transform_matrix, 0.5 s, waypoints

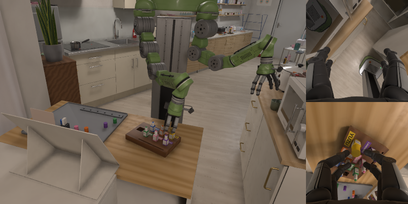R 589 -15 98, 0 -18 -98, 100 -2 0, 33, tips 18 -25 147, 18 25 147, -18 24 147, -18 -23 146. L 391 510 253, 15 15 -98, 46 -89 -6, 126, tips 18 74 147, 18 -74 147, -18 -74 147, -18 74 147. Base. Camera 1491 -75 672, -90 -3 -43, -5 100 4
right matrix: 0.019 1.000 0.000 0.589 0.983 -0.019 -0.181 -0.015 -0.181 0.004 -0.983 0.098; gripper: 0.033; thumb: 0.018 -0.025 0.147; index: 0.018 0.025 0.147; middle: -0.018 0.024 0.147; ring: -0.018 -0.023 0.146
left matrix: 0.877 0.458 0.148 0.391 0.439 -0.887 0.145 0.510 0.198 -0.062 -0.978 0.253; gripper: 0.126; thumb: 0.018 0.074 0.147; index: 0.018 -0.074 0.147; middle: -0.018 -0.074 0.147; ring: -0.018 0.074 0.147
base: 0.000 0.000 0.000

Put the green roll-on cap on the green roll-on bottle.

right matrix: -0.028 1.000 0.014 0.581 0.984 0.030 -0.174 -0.035 -0.175 0.009 -0.985 0.124; gripper: 0.034; thumb: 0.018 -0.024 0.147; ring: -0.018 -0.024 0.147
left matrix: 0.877 0.458 0.148 0.391 0.438 -0.887 0.147 0.510 0.198 -0.064 -0.978 0.253
